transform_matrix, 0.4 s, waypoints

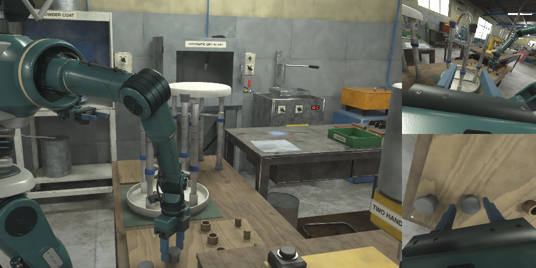R 205 -488 33, 0 0 -100, 99 12 0, 62. L 458 143 292, 12 -99 0, -99 -12 0, 56. Base. Camera -476 -1082 607, 78 58 -25, 60 -80 2
right matrix: -0.119 0.993 -0.003 0.205 0.993 0.119 0.001 -0.488 0.002 -0.002 -1.000 0.033; gripper: 0.062
left matrix: -0.003 -0.993 0.120 0.458 0.000 -0.120 -0.993 0.143 1.000 -0.003 0.000 0.292; gripper: 0.056
base: 0.000 0.000 0.000

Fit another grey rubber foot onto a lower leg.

right matrix: -0.119 0.993 0.000 0.205 0.993 0.119 0.001 -0.488 0.001 0.000 -1.000 0.020
left matrix: -0.003 -0.993 0.120 0.458 0.000 -0.120 -0.993 0.143 1.000 -0.003 0.001 0.292
